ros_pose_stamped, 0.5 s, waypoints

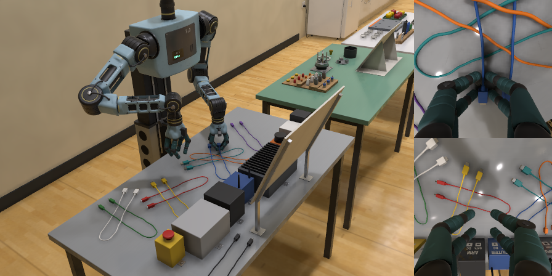R 311 -299 178, 0 0 -100, 0 100 0, 25, tips 19 -21 131, 19 20 131, -19 20 131, -19 -20 131. L 257 48 15, 0 0 -100, -76 -65 0, 6, tips 19 11 131, 19 -11 131, -19 -16 131, -19 17 131. Base. Camera 1320 -1342 1051, -55 67 -49, 79 61 -6
right_pose: {position: {x: 0.3111, y: -0.2987, z: 0.1783}, orientation: {x: -0.002, y: -1.000, z: 0.000, w: 0.001}}
right_gripper: {position: 0.0249}
right_thumb: {thumb_x: 0.0186, thumb_y: -0.0207, thumb_z: 0.1313}
right_index: {index_x: 0.0186, index_y: 0.0204, index_z: 0.1310}
right_middle: {middle_x: -0.0186, middle_y: 0.0204, middle_z: 0.1310}
right_ring: {ring_x: -0.0186, ring_y: -0.0205, ring_z: 0.1310}
left_pose: {position: {x: 0.2570, y: 0.0485, z: 0.0150}, orientation: {x: -0.907, y: 0.420, z: 0.000, w: 0.001}}
left_gripper: {position: 0.0065}
left_thumb: {thumb_x: 0.0185, thumb_y: 0.0112, thumb_z: 0.1312}
left_index: {index_x: 0.0186, index_y: -0.0115, index_z: 0.1311}
left_middle: {middle_x: -0.0186, middle_y: -0.0161, middle_z: 0.1312}
left_ring: {ring_x: -0.0186, ring_y: 0.0165, ring_z: 0.1310}
base: {forward: 0.0000, left: 0.0000, turn_left: 0.000}

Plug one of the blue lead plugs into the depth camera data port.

right_pose: {position: {x: 0.3111, y: -0.2985, z: 0.1785}, orientation: {x: -0.002, y: -1.000, z: 0.000, w: 0.001}}
right_gripper: {position: 0.0247}
right_thumb: {thumb_x: 0.0186, thumb_y: -0.0210, thumb_z: 0.1306}
right_index: {index_x: 0.0186, index_y: 0.0207, index_z: 0.1308}
right_middle: {middle_x: -0.0186, middle_y: 0.0207, middle_z: 0.1308}
right_ring: {ring_x: -0.0186, ring_y: -0.0208, ring_z: 0.1308}
left_pose: {position: {x: 0.2569, y: 0.0491, z: 0.0134}, orientation: {x: -0.907, y: 0.420, z: 0.000, w: 0.001}}
left_gripper: {position: 0.0000}
left_thumb: {thumb_x: 0.0185, thumb_y: 0.0031, thumb_z: 0.1313}
left_index: {index_x: 0.0186, index_y: -0.0032, index_z: 0.1307}
left_middle: {middle_x: -0.0186, middle_y: -0.0173, middle_z: 0.1313}
left_ring: {ring_x: -0.0186, ring_y: 0.0161, ring_z: 0.1303}
base: {forward: -0.0002, left: 0.0001, turn_left: 0.000}
